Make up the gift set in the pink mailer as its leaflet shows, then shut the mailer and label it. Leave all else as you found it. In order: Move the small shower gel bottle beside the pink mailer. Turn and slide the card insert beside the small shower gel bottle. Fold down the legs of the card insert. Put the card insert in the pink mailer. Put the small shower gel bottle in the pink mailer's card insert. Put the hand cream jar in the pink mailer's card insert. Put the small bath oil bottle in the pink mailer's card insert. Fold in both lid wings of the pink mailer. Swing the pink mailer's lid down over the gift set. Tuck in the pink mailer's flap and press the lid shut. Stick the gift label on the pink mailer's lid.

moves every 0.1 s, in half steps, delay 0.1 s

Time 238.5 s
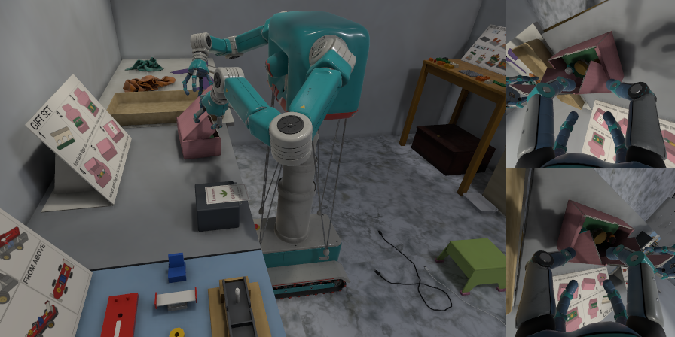C532 R448604567498575434489434425061t500462624i538500623m500537623r462500624e478583666 L467604505463576554550565443062t500538624i537500623m500463623r462500623e525578417

hold
hold
R498472523500504492500t500492500i508500500m500508500r492500500 L507480494521494493500t500494499i495500500m500505500r505500500
R489446546499508480500t500484500i516500500m500516500r484500500 L512468489545488484500
R474438558498522459500t500477500i523500500m500523500r477500500 L512476499565482479500t500495500i495500500m500505500r505500500
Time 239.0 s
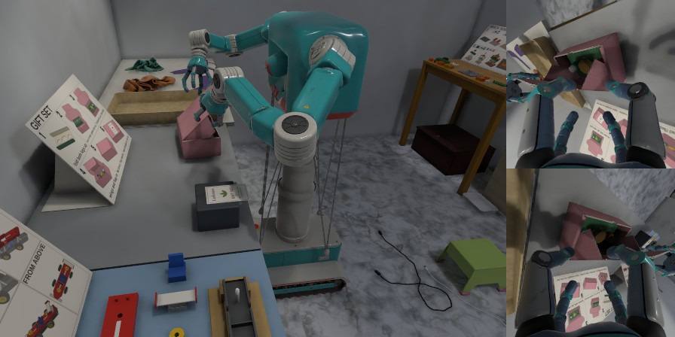C532 R447599571501575434482435426076t500455624i544500624m500544624r456500624e478579668 L467601504465568564556570456054t500534623i534500623m500466623r466500623e530578414

R461448549499534438500t500475499i526500499m500526499r474500499 L505492513575476479500i498500500m500502500r502500500
R457472493501538432500t500482500i521500499m500521499r479500499 L500498516572476482500t500493498i489500497m500511497r511500497
R462496425504534435500 L499500513558480485500t500498500i497500500m500502500r503500500
R468510393507532438500t500495500 L501500506535490491500t500493498i490500497m500510497r510500497
R472512390507530440500t500498499 Lt500502501i503500501m500497501r497500501
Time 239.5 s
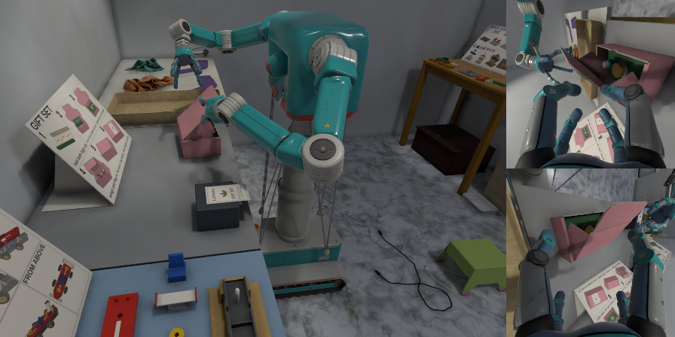C532 R436594561526569432426469440126t500428624i573500623m500573623r427500623e468576655 L468599508460531586571570508038t500527622i525500621m500475621r475500621e545593417

R472512392507530440500 Lt500502501
R472512392507530440500 L502496501500500500500i505500502m500495502r495500502
R472512392506530443500
R474514397507530447500
R479522410506524457500
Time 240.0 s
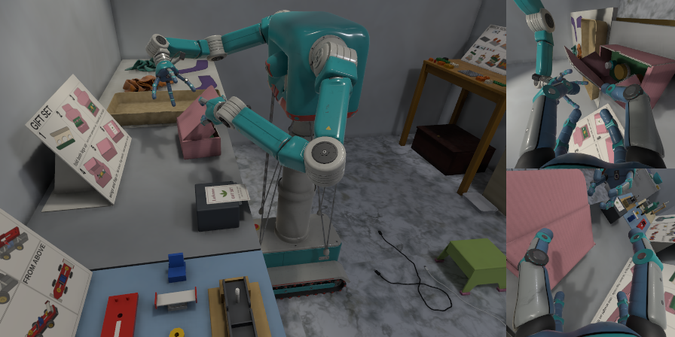C532 R430598535541556428410514460126t500428623i573500623m500573623r427500623e460577624 L468599508459531586571570508046t500530623i530500623m500470623r470500623e546593417

R487534425504518468500
R495548448502510483500
R501556463
R505552472
R505542478
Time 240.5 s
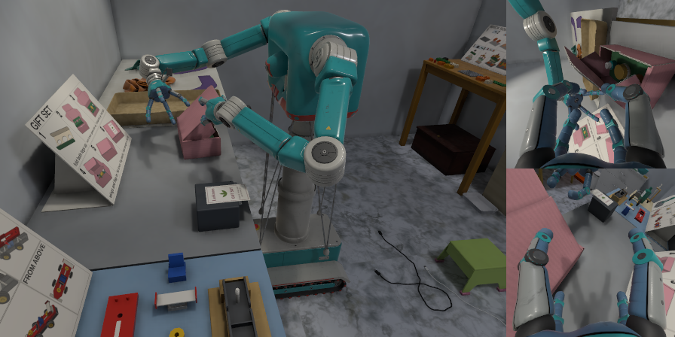C532 R429612520544551426410529467126t500428623i573500623m500573623r427500623e462579605 L468599508460531586571570508046t500530623i530500623m500470623r470500623e546593417

R503524489
hold
hold
hold
R522500505497494511500 L501498518
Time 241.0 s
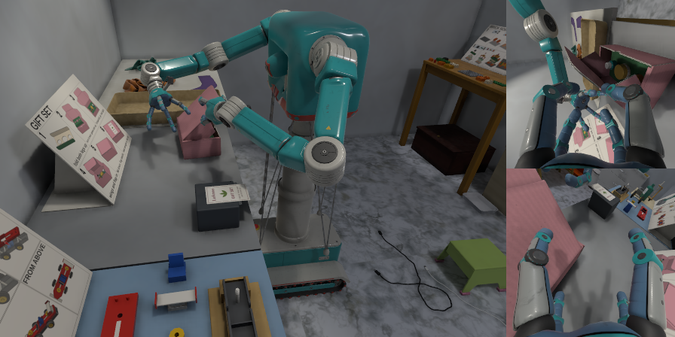C532 R429615519543551426410529467126t500428623i573500623m500573623r427500623e463579603 L468599508460531586571570508046t500530623i530500623m500470623r470500623e546593417

R539502508495486520500e500524549 L499500535502498500500
R531500509498488515500 L495500547
R513496503 L491500546498500500500
Rt500499500 L489496538491508513500
L492490533485518529500
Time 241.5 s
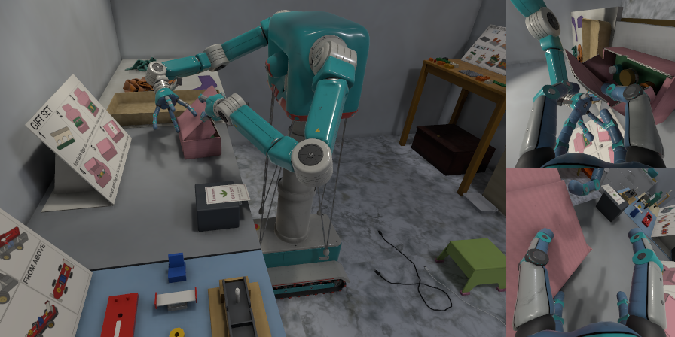C532 R435615520543554428410520461126t500428623i573500623m500573623r427500623e463582610 L466600518460532586569573505046t500530623i530500623m500470623r470500623e537597422

L498488523478524543500
L505488511475524554500
L512496505474522558500
Rt500499500 L516502506475518562500
L516508506475512564500
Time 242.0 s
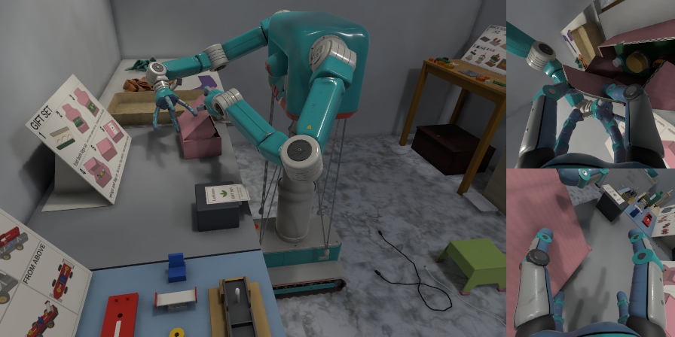C532 R435615520543554428410520461126t500427623i573500623m500573623r427500623e463583610 L467599522460532586519595474048t500532624i530500623m500470623r470500623e534595422

L516510504475510564500
Rt500501500 L512512505473510565500t500497499
L509512504469508564500t500495499
L505514505464506561500
Rr502500501 L503514505464502555500t500494499
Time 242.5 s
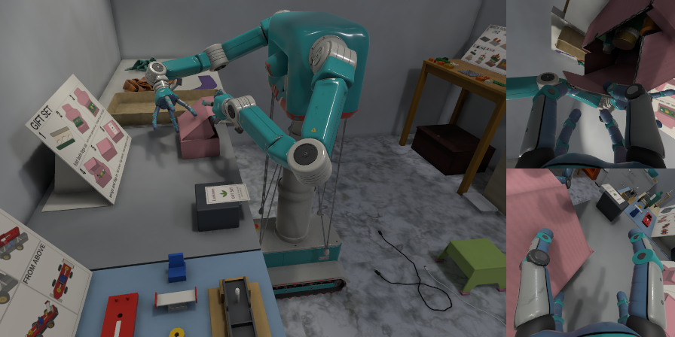C532 R434615520543555428410519460126t500428623i573500623m500573623r426500623e463582610 L470603524449530581466579449049t500532624i530500623m500470623r470500623e539597422

hold
L498496500500500500500
L495488497520500472500t500494498
Rr503500501 L495484495533498452500e489482490
L495484495535492442500e491490496
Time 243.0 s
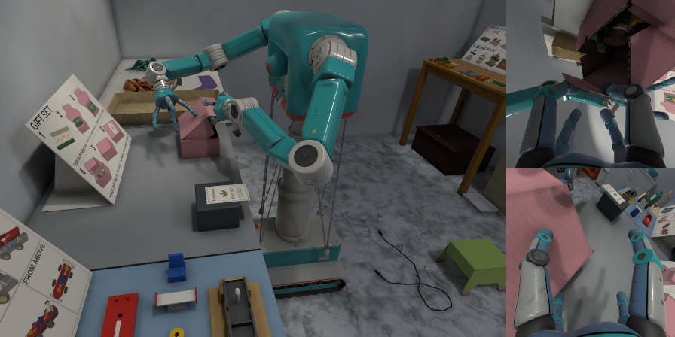C532 R435615520543554428410519460126t500428623i573500623m500573623r427500623e463582610 L470603523452529583476586456046t500529623i530500623m500470623r470500623e539597422

L493486496532490440500t500496499e489494499
L491490496530490439500e490498501
Rr499500500 L492492492528488439500e494498501
L496490478524490448500t500499500e506488490
L502492460517492463500t500502501e520480480
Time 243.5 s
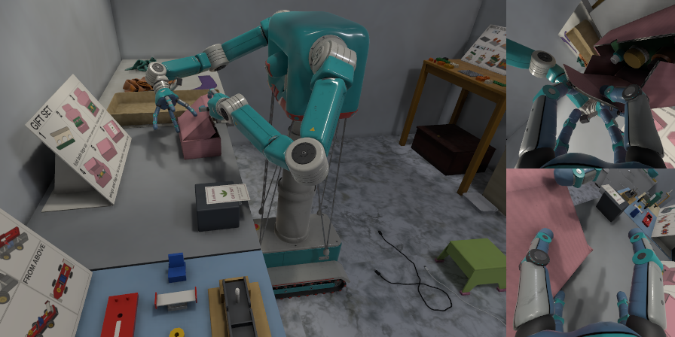C532 R435615520543554428410520461126t500428623i573500623m500573623r427500623e463582610 L468601521460530587529594481043t500526622i530500623m500470623r470500623e537595421

L506490451509496479500t500503501
Rt500499500 L510490452t500503501
L507492469
L504496491t500501500
hold
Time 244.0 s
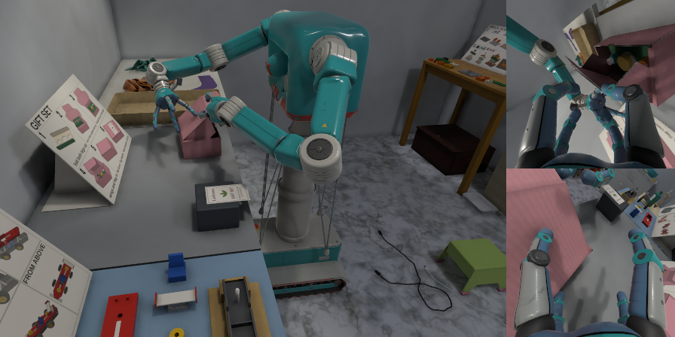C532 R435615520543554428410520461126t500427623i573500623m500573623r427500623e463582610 L469600511462530587538591485046t500530623i530500623m500470623r470500623e543591416

hold
R500498500499504496500 L502468500491504496500t500495500i496500500m500504500r504500500
R496498499500506494500 L503436505479510491500t500488500i488500500m500512500r512500500
R496496499500506494500 L513422528465520484500t500488500i488500500m500512500r512500500
L530428552458526480500t500487500i488500500m500512500r513500500
R502496501500500500500 L546450575456528480500t500489500i488500500m500513500r513500500
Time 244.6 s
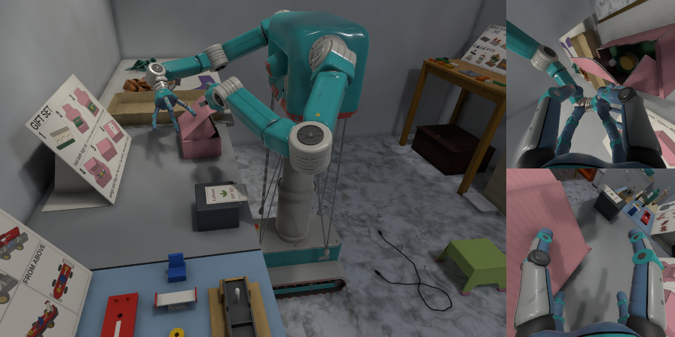C532 R434615520543552426410523464126t500427623i573500623m500573623r427500623e463583610 L472587517477553582544581460022t500517623i518500624m500481624r481500624e525576416

L556478591460528479500t500492497i489500495m500511495r512500495
L560492598462528479500t500497499i496500499m500504499r504500499
L560496598463528478500t500495498i493500497m500507497r507500497
L560506598463530476500t500487493i483500490m500518490r518500489
L556522589461532477500t500501500i500500501m500500501r501500500
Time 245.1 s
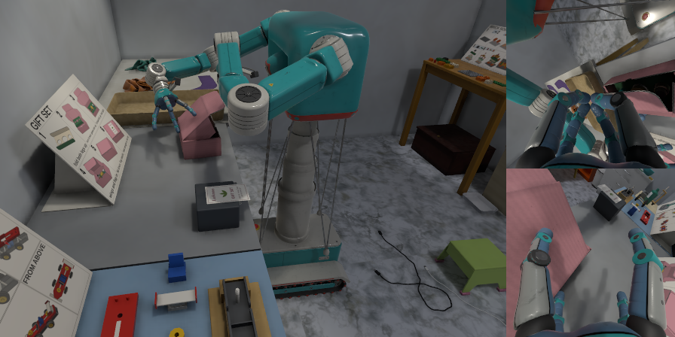C532 R434615520543553427410523464126t500427623i573500623m500573623r427500623e463583610 L488586541510580559542551425000t500507621i507500621m500493621r493500621e491564441

L536556559464532474500t500492495i488500493m500512493r512500492
L515584527471530474500t500502502i502500502m500498502r498500502
L503582505478524479500t500496499i494500497m500506497r506500497
R502498500 L498562500486516485500t500489494i485500490m500516490r516500490
L485538498492508492500t500501501i501500501m500499501r499500501
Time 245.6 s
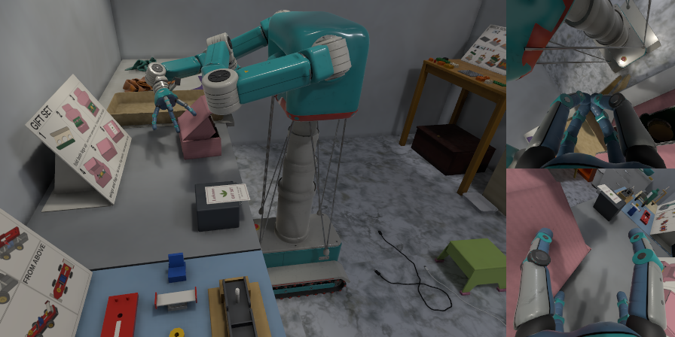C532 R434615520543553427410523464126t500427623i573500623m500573623r427500623e463583610 L493603549537587533529523407001t500507622i507500621m500493622r493500622e483568460

L473526492
L478528493498498509500t500502501
L489536499496494517500
L494540501493494520500
L490542501493494520500
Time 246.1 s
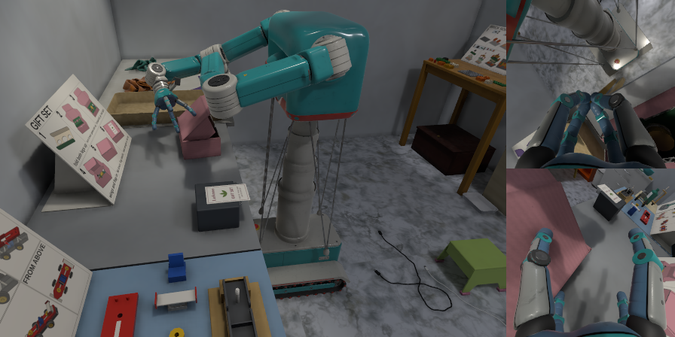C532 R434615520543553427410522464126t500427623i573500623m500573623r427500623e463583610 L488614548531591529528520406005t500509623i509500623m500491623r492500623e483570461

L485542498493492520500
Rr500500499 L483538496495494520500r499500500
L478536495495494520500
L473534492495494520500r498500501
L466528490495494520500
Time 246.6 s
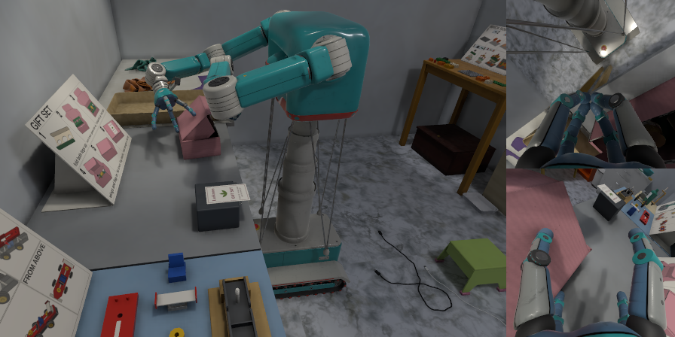C532 R433615520543552426410522463126t500428624i573500623m500573623r427500623e463583609 L484625547511596524529520406005t500509623i509500623m500491623r492500623e484572462

Rt500499499 L462522487495496520500
L459512484495496520500
L459504484497496519500r497500501
Rt500497499r500500501 L473498490499496513500
Rt500497499 L489496497499498504500
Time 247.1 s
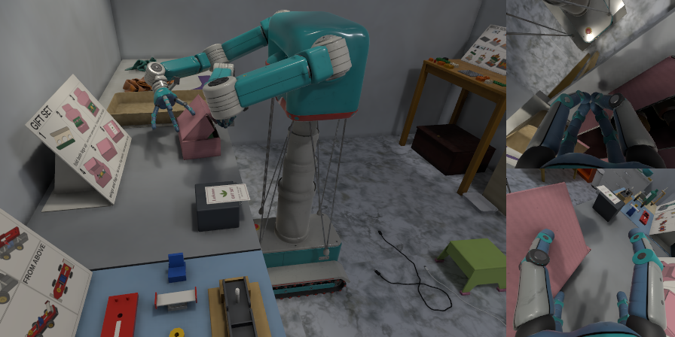C532 R433615520543552426410523464126t500429623i573500623m500573623r427500623e463582609 L475629544495598520528521406005t500509623i509500623m500491623r492500623e484571461

L496494499
Rt500496498
R506504500500498502500 Lr497500500
R513502501499494511500 L496492499
R519502503497488519500t500496499 L494492500
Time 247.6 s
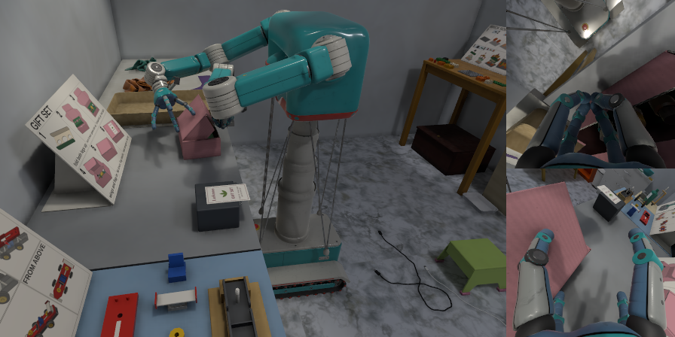C532 R435615520543554427410519461126t500429623i573500623m500573623r427500623e463582610 L474629544495598520528520406005t500509623i509500623m500491623r491500623e484571461

R522502505496484524500t500495499
R522502505494484526500 L498496500r497500501
R522504505494486524500 L500498500
R520504507495486522500r500500499
R516506506499488521500 L502498501
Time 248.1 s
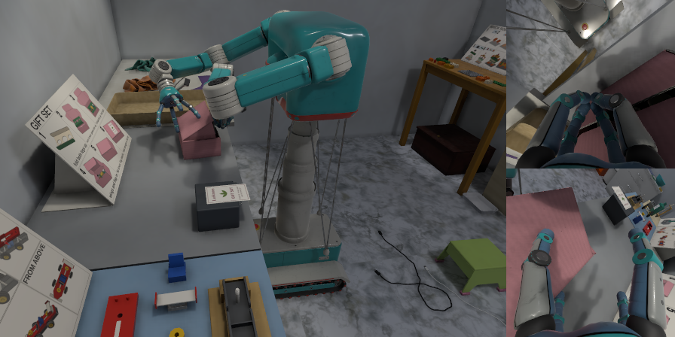C532 R439615521540559430414499450126t500429624i573500623m500573623r428500623e463584614 L474630544495598520528520406005t500509623i509500623m500491623r491500623e484571461

R514506505498492517500t500495497 L505498503
R512510507495488512500t500494497 L507498502
R509514512491484506500 L511494503r497500502e498494500
R509516510491484504500 L520490505
R508514508493488506500r499500500 L531482509r497500501
